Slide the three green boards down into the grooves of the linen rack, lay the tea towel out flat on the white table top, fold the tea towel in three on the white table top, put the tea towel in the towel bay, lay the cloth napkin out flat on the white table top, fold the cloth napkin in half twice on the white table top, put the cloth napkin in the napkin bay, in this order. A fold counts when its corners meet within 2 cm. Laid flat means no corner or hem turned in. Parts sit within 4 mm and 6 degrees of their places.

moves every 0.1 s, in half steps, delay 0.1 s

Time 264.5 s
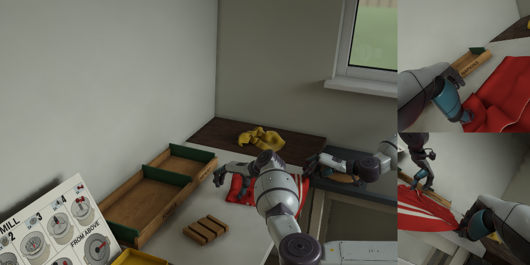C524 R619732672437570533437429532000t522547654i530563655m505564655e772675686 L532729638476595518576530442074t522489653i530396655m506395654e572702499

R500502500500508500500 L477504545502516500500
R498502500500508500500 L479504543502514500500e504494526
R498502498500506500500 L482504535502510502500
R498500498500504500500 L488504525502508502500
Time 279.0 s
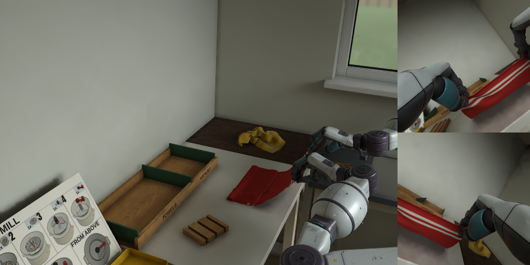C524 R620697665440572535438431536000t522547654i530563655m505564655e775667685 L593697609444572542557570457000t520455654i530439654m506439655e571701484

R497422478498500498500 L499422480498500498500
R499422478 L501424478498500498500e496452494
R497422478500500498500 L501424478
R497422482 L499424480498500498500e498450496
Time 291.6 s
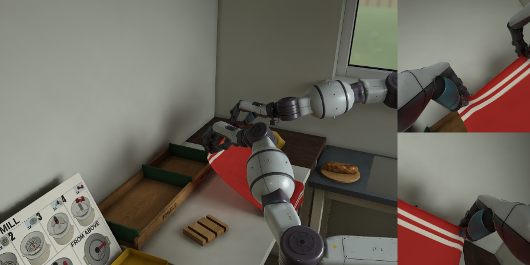C524 R539682689449581529430441540000t521547654i530563655m505564655e699636674 L513682633453581536564559451000t520455654i530439654m506439655e570692492

hold
hold
hold
hold
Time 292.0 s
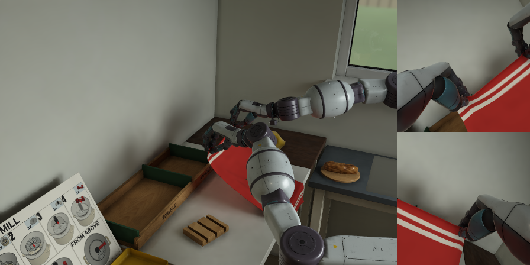C524 R539682689449581529430441540000t521547654i530563655m505564655e699636674 L513682633453581536564559451000t520455654i530439654m506439655e570692492

R494506504 L496506502
R487514507 L490514505
R479526511498498498500 L479526511
R473534514498496498500 L471534514e501506512
R469538516e472530500 L467538516498500498500
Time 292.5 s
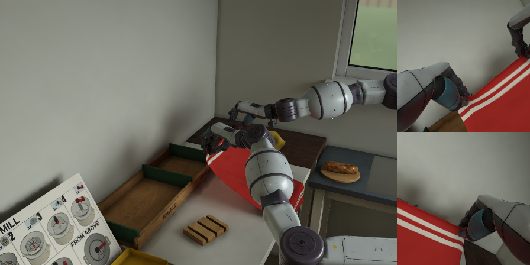C524 R536685691449581528429442540000t521547654i530563655m505564655e696638673 L510685634453581536565559451000t520455654i530439654m506439655e571694494

R467540514500496500500e472544506 L467540516
R467540516500496500500e471552508 L467542516
R467540518500496500500 L467540516500500500500
R469544518500496498500 L467540516
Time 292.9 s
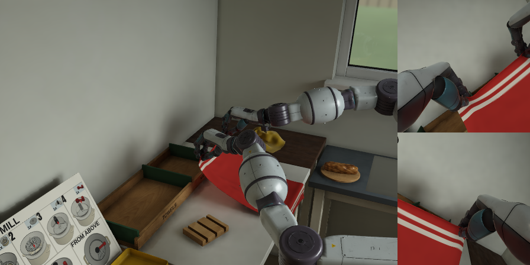C524 R530692693449582527428442539000t521547654i530563655m505564655e691644674 L504693637454582535565558451000t520455654i530439654m506439655e571695496

R467538516500496500500 L465538516500500500500
R469538516500496500500 L465540514
R469540518500496500500e470542498 L469542516498500500500
R471536516500496500500e474546500 L471538514
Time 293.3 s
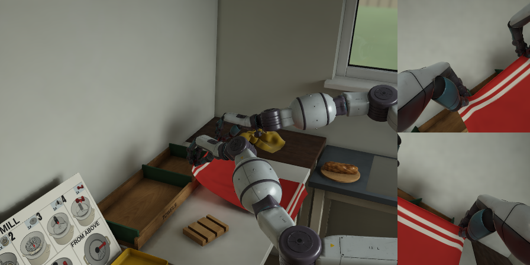C524 R524701696449582525426443537000t521547654i530563655m505564655e684650672 L497701640455582535565557450000t520455654i530439654m506439655e572698501

R475532514e478544501 L475530512500500500500
R483522509500498500500 L481522509
R490514505 L488512505500500500500
R496508502 L494508502
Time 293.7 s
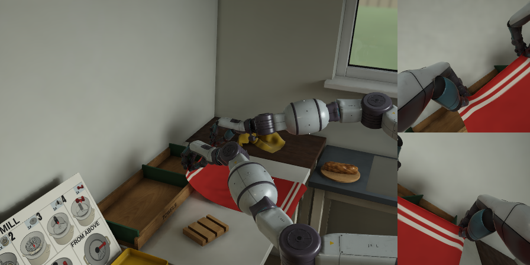C524 R518707699449583524425444535000t521547654i530563655m505564655e679657672 L492707643455583534566556450000t520455654i530439654m506439655e574699505

hold
hold
hold
hold
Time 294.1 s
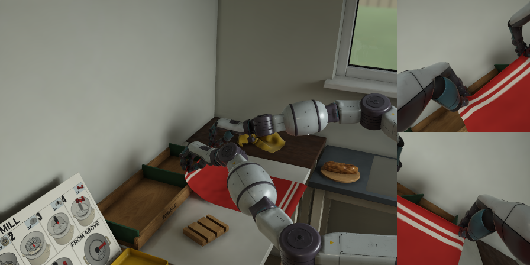C524 R518708699449583524425444535000t521547654i530563655m505564655e678658671 L491708643455583534566556450000t520455654i530439654m506439655e574700506

hold
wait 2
R506500496 L508500495
R517500491500502500500 L517500489500498500500
R529502482500506500500 L529502482
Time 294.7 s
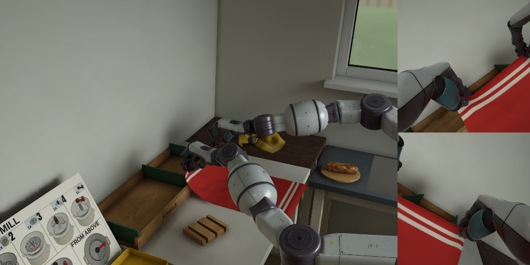C524 R519708699449583524425444535000t521547654i530563655m505564655e679658671 L492708643455583534566556450000t520455654i530439654m506439655e574700505

R540502477500508500500 L540502477500496500500
R546502473500510500500 L548502473
R548502471498508500500 L548502471500496500500e495510462
R550504471498506498500 L550504473
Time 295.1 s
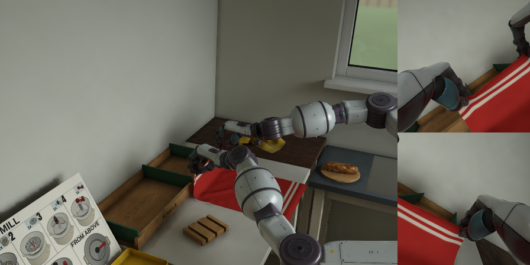C524 R527708694450582527428443540000t521547654i530563655m505564655e686658675 L501709638454582533567557452000t520455654i530439654m506439655e573703499

R552506473500504498500 L550504473
R552508475e545502519 L552506475
R550508475 L550506475e498508470
R550510477 L552510477
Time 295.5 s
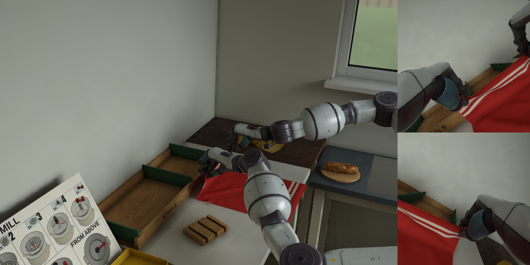C524 R537709689451582528429443541000t521547654i530563655m505564655e694658679 L511710633454582533567557453000t520455654i530439654m506439655e572706492

R550508477 L552508477
R552520477e541514517 L550518475
R548522477 L548522477
R544530479 L544530479
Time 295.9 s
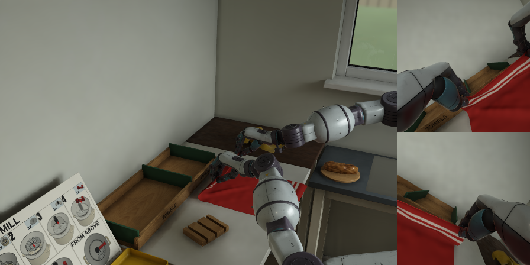C524 R548712684451583528428444541000t521547654i530563655m505564655e703659683 L521712628454582533567557453000t520455653i530439654m506439655e573709486

R542532479 L543532481e501518478
R542534479 L541532481
R541534481 L541532481
R541532481 L542534479
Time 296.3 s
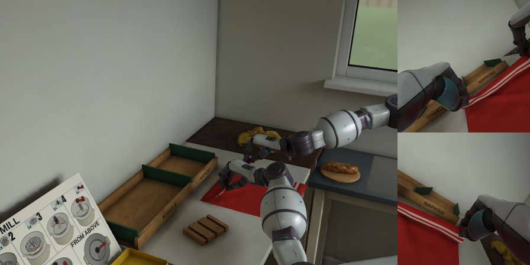C524 R556718680451583528428444541000t521547654i530563655m505564655e710663686 L530718624454582533567557452000t520455653i530439654m506439655e573713481

R541534481 L541534481e505518480
R537532482 L535532482
R531528486 L529526486
R523522488 L523522488
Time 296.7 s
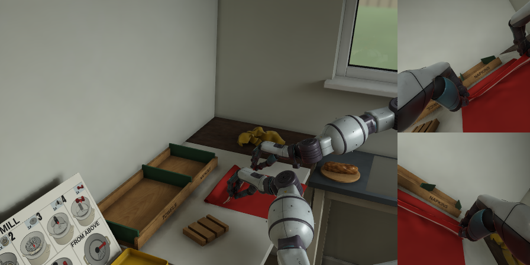C524 R564725676451583528428444541000t521547654i530563655m505564655e716666687 L538725620454582533567557452000t520455653i530439654m506439655e575718476

R515516491 L515514491
hold
R502502500
hold
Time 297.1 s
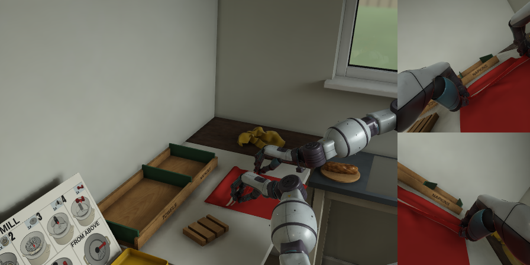C524 R567727675451583528428444541000t521547654i530563655m505564655e718668688 L541727619454583533567557452000t520455653i530439654m506439655e575720475

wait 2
R506502498 L504504498
R510506497 L508506497
R517510493 L513510493
R519512491 L515510493
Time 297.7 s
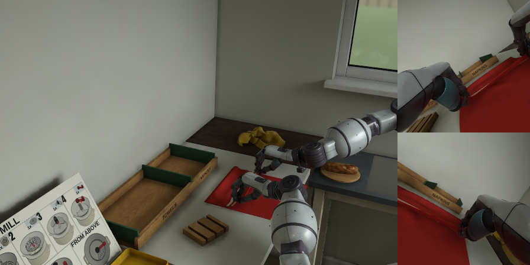C524 R568728675451583528428444541000t521547654i530563655m505564655e719668688 L541728619454583533567556452000t520455653i530439654m506439655e576720474

R519510491 L515510493e500502494
R512506495 L510508495
R506504496
hold
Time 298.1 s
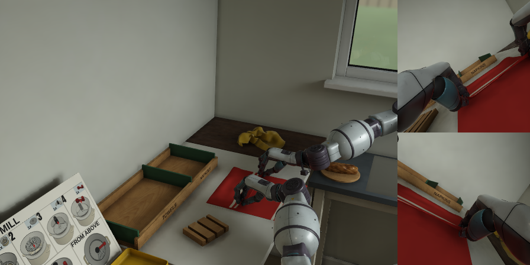C524 R572730673451583528428444541000t521547654i530563655m505564655e721669689 L544730617454582533567557452000t520455653i530439654m506439655e576722473

hold
hold
R500498500t501519494 L500498500
R500496500t501511496i499496498m501500498 Lt502490497i499502499m500498499
R500496500t500496499i500510501m500512500 L500496500t502503499i500488501m500488500
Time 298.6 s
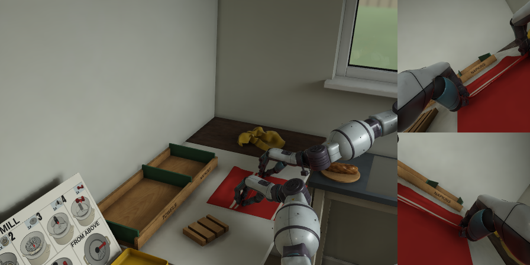C524 R572730673451583528428444541000t521547654i530563655m505564655e721669689 L544730617454583533567556452000t520455653i530439654m506439655e576721473

R500496500t500486499i500518501m500518500 L500496500t501512500i500484500m500483500
R502494500t501485499i500520501m500517500 L502494500t501514500i500480500m500480500
R502492500i500516499 L502494498i500484500m500487500
R504492498t500496500i500507498 L504492498t500504500i500492500
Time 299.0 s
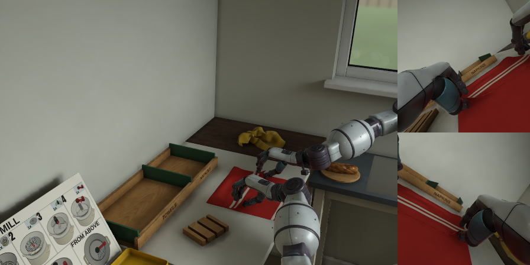C524 R572729673452583528428444541027t522534653i530580656m506582654e721669689 L544729617454583533567556452026t521466653i530421655m506419654e576721473

R506492496 L506492496
R510494495 L512494495
R517496493 L517494493
R523498490 L523496490
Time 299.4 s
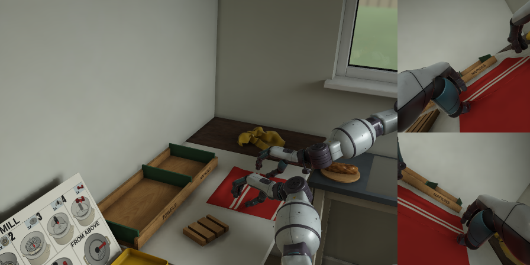C524 R573727672451583528428444541032t522532653i530584654m506584654e722668689 L545728617454583533567557452032t521469653i530416655m506416654e576721473

R527498486 L527496488e498496494
R531496484 L533498484
R535494482 L535496482
R533492484 L535496484
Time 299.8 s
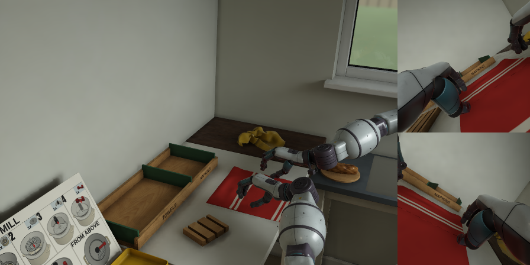C524 R578727670451583528428444541032t522532653i530584654m506584654e727668689 L551727614454582533567557452032t521469653i530416655m506416654e576721471

R529490486 L529492488
R517494491 L517494493
R506498496
R500502500
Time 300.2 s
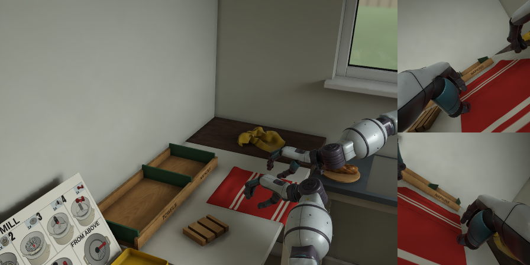C524 R584725667451583528428444541032t522532653i530584654m506584654e732668690 L557726612454582533567557452032t521469653i530416655m506416654e576722470

hold
hold
hold
R531508486 L537504484e500500494
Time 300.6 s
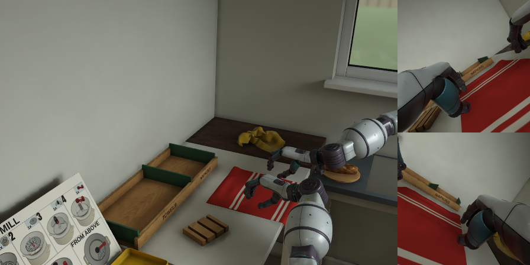C524 R584725667451583528428444541032t522532653i530584654m506584654e732668690 L557726612454583533567556452032t521469653i530416655m506416654e576722470

R558516474 L568510471
R562518474 L570514469
R541514481 L546516479
R519514491 L519518491e502504498
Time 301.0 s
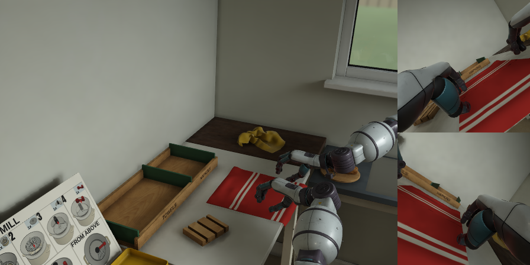C524 R595728663451583528428444541032t522532653i530584654m506584654e739670690 L569728607454582533567557452032t521469653i530416655m506416654e577725468

R506512496 L506514496
R504506498 L504506498
R506502496 L506502496
R506502496 L508502497
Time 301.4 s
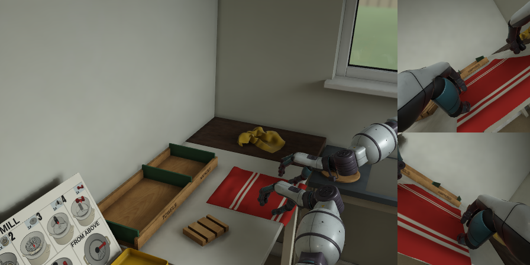C524 R596729662451583528428444541030t522534653i530584654m506584654e740671690 L570729606454582533567557452031t521468653i530416655m506416654e577724468

R506500496t500498500 L506500496
R504494498t500497500 L504496498
R504486500 L502488498
R506476498 L506476496
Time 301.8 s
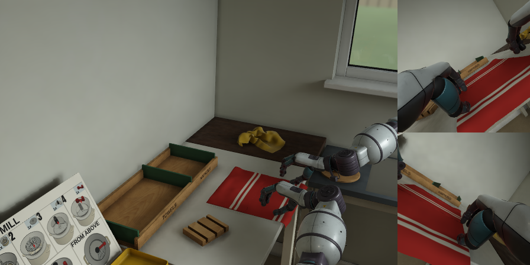C524 R597728662451583528428444541032t521532653i530584654m506584654e741671690 L571729606454583533567556452032t521468653i530416655m506416654e577724468

R508470497t500500501 L510466495
R506476496t500501500 L508474497
R504488498
hold
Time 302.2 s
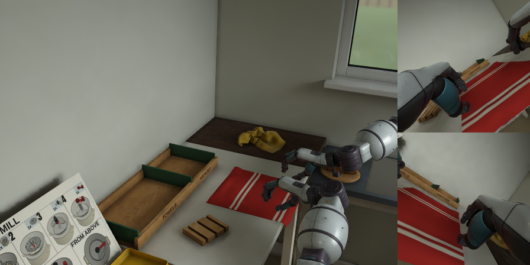C524 R598724661451583528428444541032t521532653i530584654m506584654e743669690 L572724605454582533567557452032t521468653i530416655m506416654e577723469

hold
hold
hold
R510492495502498502500t500498500i500502500m500502500 L512490495502498502500t500502500i500498500m500499500e498492502
R523484488502496506500t500494500i500506500m500506500e530514500 L523482490504498504500t500505500i500495500m500495500
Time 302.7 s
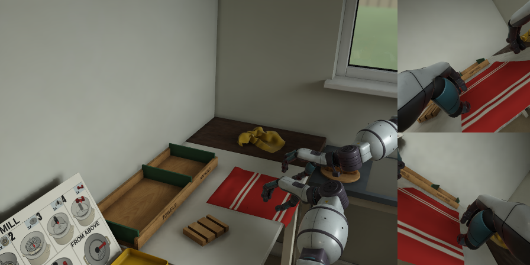C524 R598724661451583528428444541031t522532653i530584654m506584654e743669690 L572724605454583533567556452032t521468653i530416655m506416654e577723469

R537478482503494508500t500491500i500509500m500509500 L537478482505498508500t500508500i500491500m500492500
R546482479505492510500t500489500i500510500m500510500 L544482479505498510500t500510500i500490500m500490500
R548488477507492513500t500489500i500510500m500510500 L550492477507498511500t500511500i500489500m500489500
R548502475505492512500t500489500i500510500m500510500 L550502477507498511500t500511500i500489500m500489500e506516502
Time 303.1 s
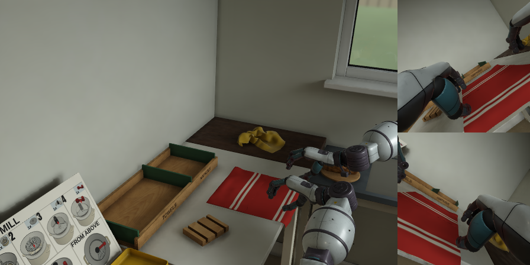C524 R605720658446579528430439537049t521523653i530593654m506593654e752672690 L578720602449579535565561455048t521476653i530407655m506407654e577723469

R546518475505492512500t500491500i500508500m500508500 L548516477507496511500t500509500i500492500m500491500
R544528477505492512500t500495500i500505500 L544524479507496511500m500495500
R533540482505492510500 L533540486505498508500i500498500e514532495
R521548491504494506500 L521548491504498506500
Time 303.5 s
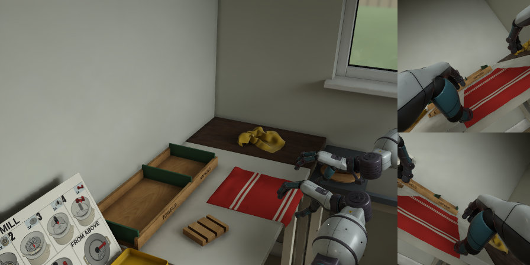C524 R614722653438573528434432531071t521512653i530604654m506604654e762678689 L588722597443573538561568460071t521487653i530396655m506396654e579728469

R508552495 L508552497
R502550498 L504550498500500502500e511522489
R500540500 L500540500
R500528502 L500528500
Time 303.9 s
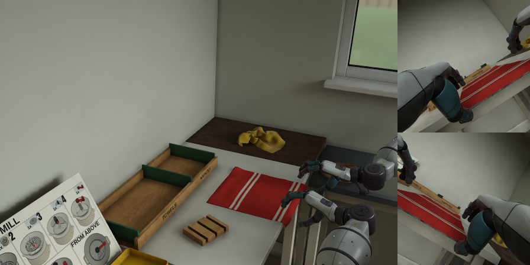C524 R616732652435571528435429528072t521512653i530604654m506604654e764681689 L591732596441571539559571462073t521488653i530395655m506395654e581734467

R500514500 L500514500
hold
hold
hold
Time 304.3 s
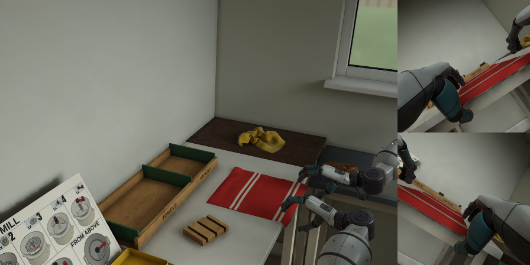C524 R616735652435571528435429528072t521512653i530604654m506604654e763682689 L591735596440570539559571461073t521488653i530395655m506395654e582735465

hold
hold
R498500502 L498500502
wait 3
R492510503 L492510505
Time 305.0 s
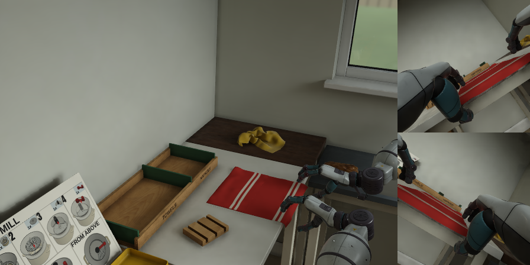C524 R616735652435571528435430528072t521512653i530604654m506604654e762682689 L590735597441570539559571461073t521488653i530395655m506395654e582735466

R479520509 L479520511
R465522518 L463522516e499496492
R456516521 L455514519
R461506519 L459506519
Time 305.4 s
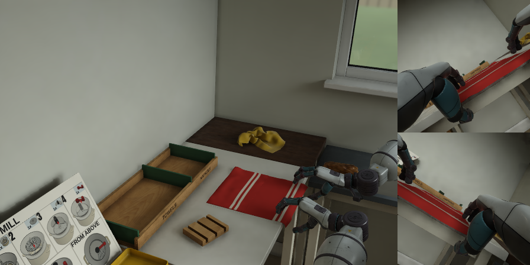C524 R611739654435571528435429528072t521511653i530604654m506604654e758682690 L585739599440570539559571461073t521488653i530395655m506395654e582736465

R471500514 L471502514e496492500
R485494507 L485494509
R496488502 L494488504
R500480500 L500480500
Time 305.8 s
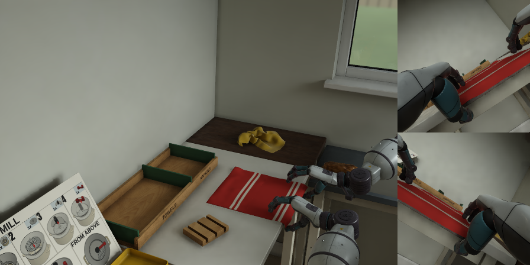C524 R606738656435571528435430528072t521511653i530604654m506604654e753681690 L580738602441570539559571461073t521488653i530395655m506395654e581734465

R500474500 L502474498
R500472500 L502474500
R500474500 L500474500e493484508
R500474500 L500474500
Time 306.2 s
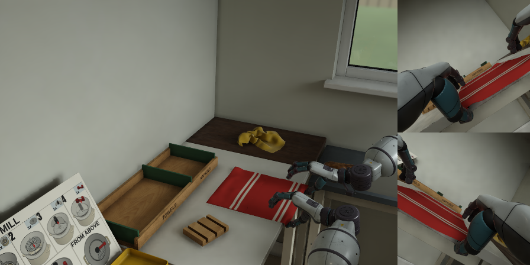C524 R606733656435571528435430528072t521511653i530604654m506604654e754679690 L580733601441570539559571461073t521488653i530395655m506395654e580732466

R500474500 L500474500
R500476500 L500476500
R500478500 L500476500
R500482500e506502498 L500482500
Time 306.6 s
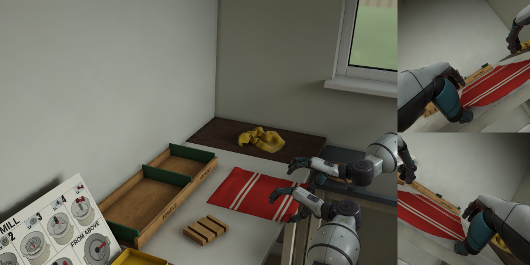C524 R606729657435571528435430528072t521511653i530604654m506604654e755678690 L580729601441570539559571461073t521488653i530395655m506395654e580730466

R500488500 L500488500
R500494500 L500494500
hold
hold
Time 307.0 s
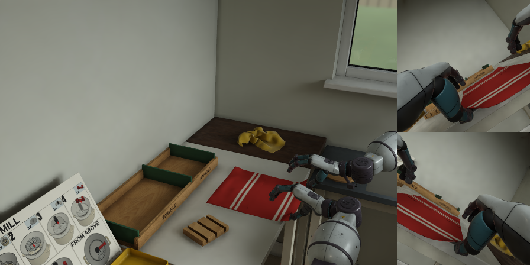C524 R606726657435571528435430528072t521511653i530604654m506604654e756678690 L580726601441570539559571461073t521488653i530395655m506395654e579729467

hold
R502504500t500505500i500496500m500497500 L500502498t501496500i500503500m500503500
R504506498t500506500i500495500m500495500 L502506498t501494500i500505500m500505500
R506506498t500506500i500495500m500495500 L504506496m500505500e500498498
R506504498t500504500i500495500m500495500 L506506496t500496500i500505500m500505500
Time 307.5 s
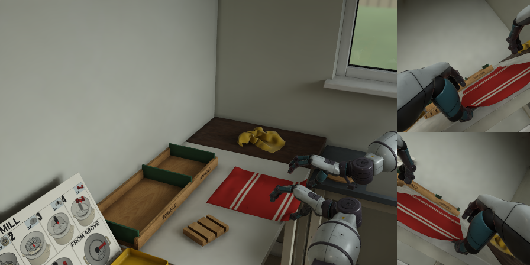C524 R607727656435571528435429528064t521516653i530600654m506601654e757678690 L580727601441570539559571461065t522484653i530399655m506399654e579729467

R504506498t500504500i500495500m500495500 L504504496t500496500i500505500m500505500
R504508496i500495500m500495500 L504506496i500505500m500505500
R504506498t500504500i500495500m500495500 L504506496t500496500i500505500m500505500
R506506498t500504500i500495500m500495500 L504506496t500496500i500505500m500505500
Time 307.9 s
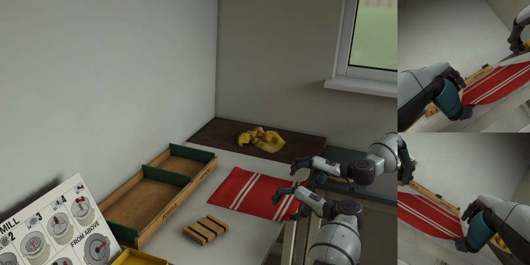C524 R608728656435571528435430528054t521520653i530594654m506594654e757679690 L581728600440570539559571461055t522480653i530405655m506405654e579729466

R506506498t500504500i500495500m500495500 L506506498i500505500m500505500
R506506498t500504500i500495500m500495500 L506506498t500496500i500505500m500505500
R504506498t500504500i500496500m500495500 L506506498t499496500i500505500m500505500
R504506498t500504500i500496500m500495500 L504506496t499496500i500505500m500505500
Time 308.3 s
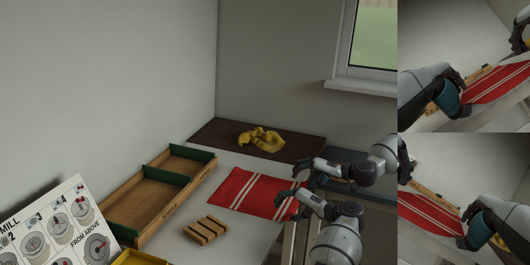C524 R609729656435571528435429528041t522526653i530587654m506587654e758679690 L583729600441570539559571461042t522475653i530412655m506412654e580730466

R504506496t500504500i500496500m500495500 L504506496t500496500i500505500m500505500
R506504498t500505500i500496500m500495500 L504506496t500496500i500505500m500505500
R506504498t500505500i500496500m500495500 L504504496t500495500i500506500m500505500
R504506498t500505500i500496500m500495500 L504506496t500495500i500506500m500505500
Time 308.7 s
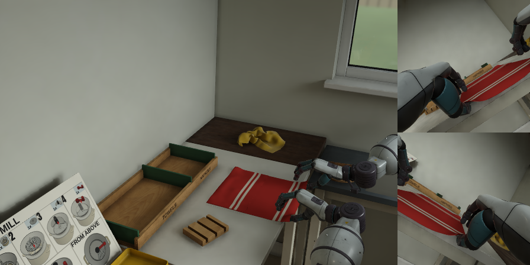C524 R610730655435571528435430528032t522530653i530583654m506582654e758680689 L583731599441570539559571461032t521471653i530418655m506418654e580731465

R504506496t500505500i500495500m500495500 L504506496t500495500i500506500m500505500
R504506496t500505500i500495500m500495500 L504506498t500495500i500506500m500505500
R504504498t500505500i500495500m500495500 L504504498t500495500i500506500m500505500
Rt499505500i500495500m500495500 Lt500495500i500506500m500505500
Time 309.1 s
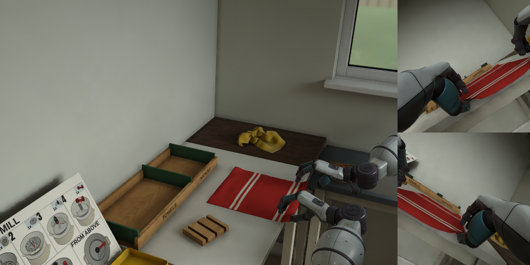C524 R611731655435571528435429528019t522536653i530577655m506575655e759680689 L584732599440570539559571461019t522465653i530426655m506424654e581732465

Rt499505500i500495500m500495500 Lt500495500i500506500m500505500
Rt500505500i500495500m500495500 Lt500495500i500506500m500505500
Rt500506500i500495500m500495500 Lt500495500i500507500m500505500
Rt500506500i500495500m500495500 Lt500495500i500507499m500505500
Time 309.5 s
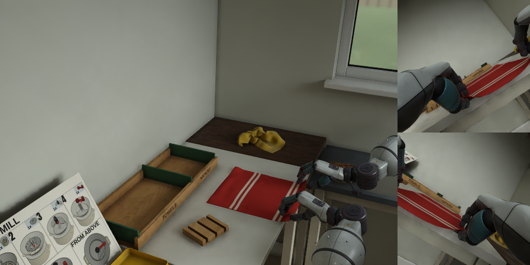C524 R611732655435571528435429528007t521542654i530571655m506569655e759680689 L584732598441570539559571461006t522459653i530433655m506431655e581732465

Rt500506500i500495500m500495500 Lt500495500i500506499m500505500
Rt500506500i500494500m500495500 Lt500494500m500505500
Rt500506500i500494500m500495500 Lt500493500m500505500
Rt500508499i500494498 Lt500494498i500504498m500502499
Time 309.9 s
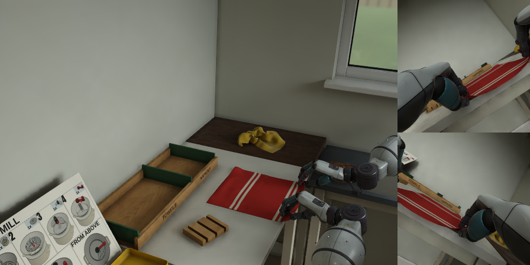C524 R611732655435571528435429528000t521547654i530566656m506563655e759680689 L584732598441570539559571461000t521456654i530437655m506436655e581732465

Rt500508498i500494498m500497499 Lt501487496i499508497m500504498
Rt501515496i499491497m500495498 Lt502482494i499511496m500506497
Rt502521493i499488495m501494496 Lt502479494i499511496
hold
